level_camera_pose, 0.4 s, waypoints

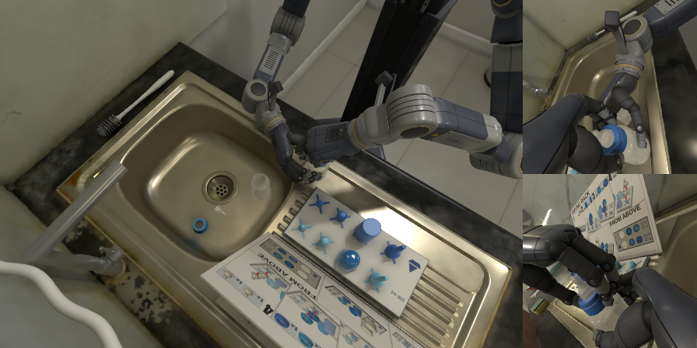R 117 624 306, 91 25 -33, -34 0 -94, 47, tips 16 16 124, 21 78 126, 4 78 125, -12 80 121, -28 75 109. L 114 585 307, 0 100 0, 98 0 -17, 36, tips 14 -21 124, 24 -71 125, 6 -73 125, -10 -43 56, -22 -41 51. Base. Camera 835, -3 91 41, 100 4 0
R529656326591525467466500406047t500500500i500500500m500500500r500500500l500500500 L528646327500600500598500483036t500500500i500500500m500500500r500500500l500500500 B500500500

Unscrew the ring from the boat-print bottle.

R529656326591525467466500406032t500525494i500485498m500491498r500498500l501498500 L528646326501600500587499549021t503484497i498508498m500509497l501501501
